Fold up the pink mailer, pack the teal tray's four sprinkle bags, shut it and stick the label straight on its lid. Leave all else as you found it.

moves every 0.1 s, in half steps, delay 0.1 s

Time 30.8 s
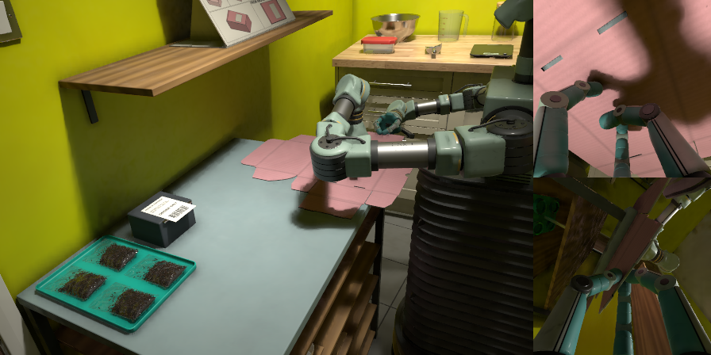C528 R591652599452500413499400500003t500491647i508507645m494507647e685638629 L552649533501600500412501547047t500479619i531481646m467481646e530607469

R509500538t500497499i503501499m497501499
R510502540t500487499i512506501m486506500
R506500528t500487500i512505502m487505501
Ri508503502
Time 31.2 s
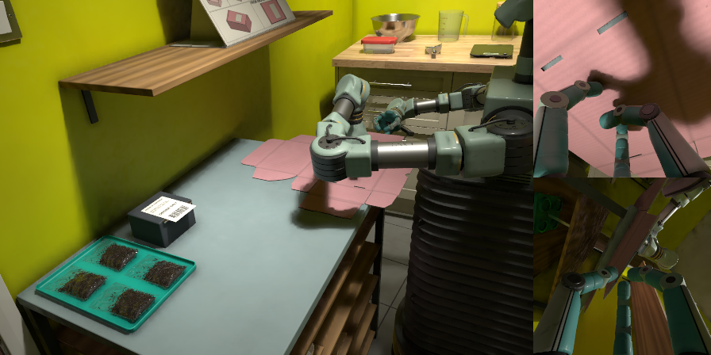C528 R593653606451500413499400500020t500482646i515511645m486510646e684637629 L552649533501600500412501547047t500479620i531481646m467481646e530607469

R501498502
R501498497m498500500
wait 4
R498498496
hold
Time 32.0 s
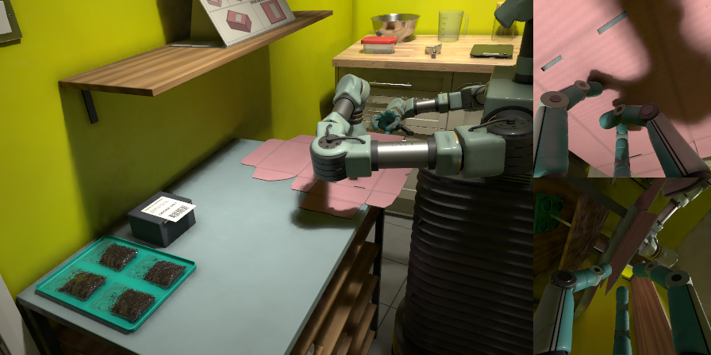C528 R593653607452500413499400500032t500476646i521512646m479512646e684637629 L552649533501600500412501547047t500479619i531481646m467481646e530607469

hold
hold
R476522510489500506500
R453546523480500513500
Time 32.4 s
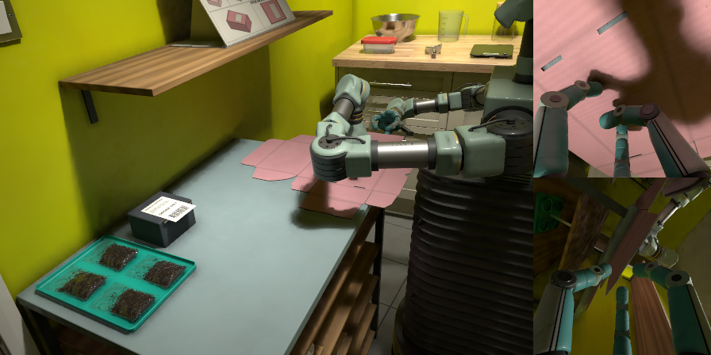C528 R592654607451498413500400502032t500476646i521512646m479512646e682638629 L552649533501600500412501547047t500479619i531481646m467481646e530607469

R435556527472500515500
R429544524472500515500
R424530511473500514500
R419520497476502515500
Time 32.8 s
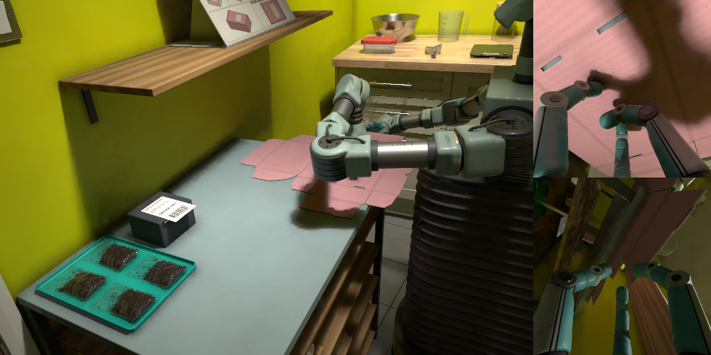C528 R579663612453479414510402519032t500476646i521512646m479512646e660650623 L552649533501600500412501547047t500479620i531481646m467481646e530607469

R418512482478502514500
R418510473479502511500
R433504472484500508500
R461500482491500505500
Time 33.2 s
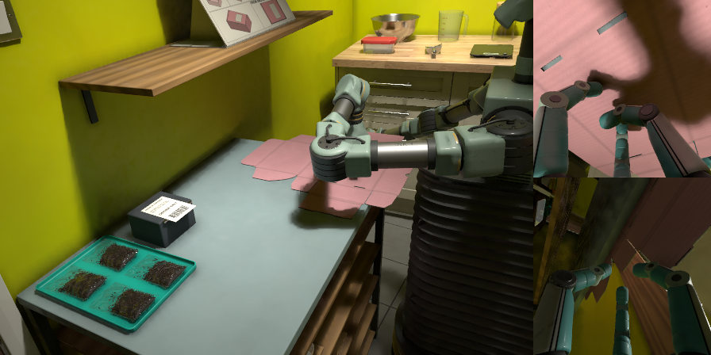C528 R566665609454465418517406531032t500476646i521512646m479512646e642653616 L552650533501600500412501547047t500479619i531481646m467481646e530607469

R486496491
hold
hold
hold
hold
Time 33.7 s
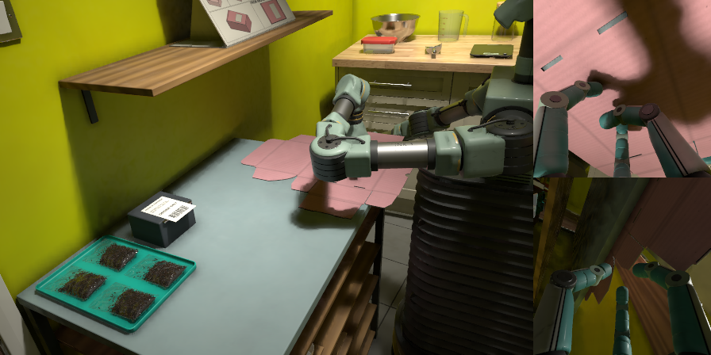C528 R563665608455462419518407533032t500476646i521512646m479512646e632652612 L552649533501600500412501547047t500479619i531481646m467481646e530607469

R503496494
hold
R504494495
hold
hold
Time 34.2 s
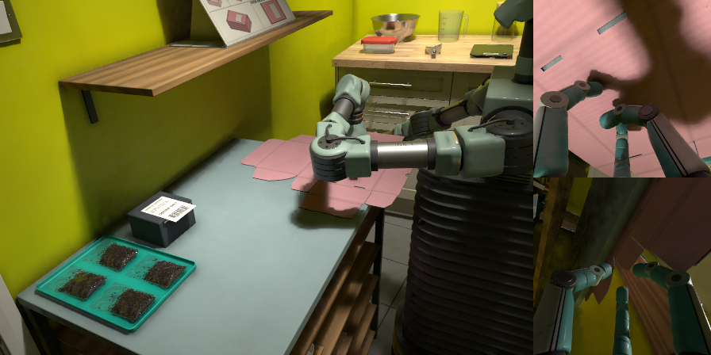C528 R563665608455462419518407533032t500476646i521512646m479512646e633652612 L552650533501600500412501547047t500479620i531481646m467481646e530607469

hold
R491496482t500503500i497498500m503498500
R479496468t500504500m504498500
R463492447i497498500m504498500
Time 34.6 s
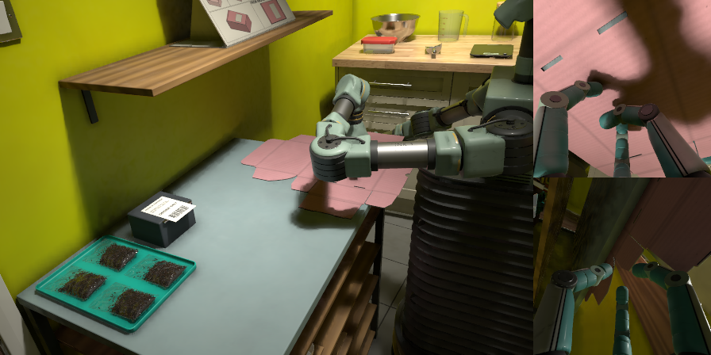C528 R562665607455462419518407533029t500477646i519511646m481511647e634652612 L552650533501600500412501547047t500479619i531481646m467481646e530607469

R451490433t500504500i496498500m504498500
R448486423t500504500m504497500
R451488420t500504500i496498500m504497500
R456486417t500504500i496498500m504497500
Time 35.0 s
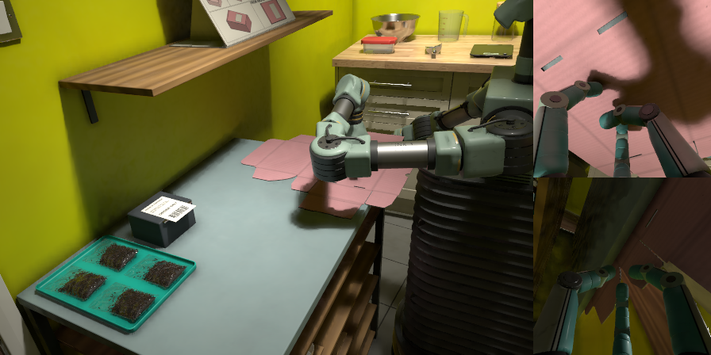C528 R554663595455462419518407533019t500482646i516509646m485509647e635656610 L552650533501600500412501547047t500479619i531481646m467481646e530607469

R460484419t500504500i496498500m504498500
R465482430t500504500i496497500m505498500
R474484446t500504500i496497500m505498500
R485490467t500504500i496497500m505497500
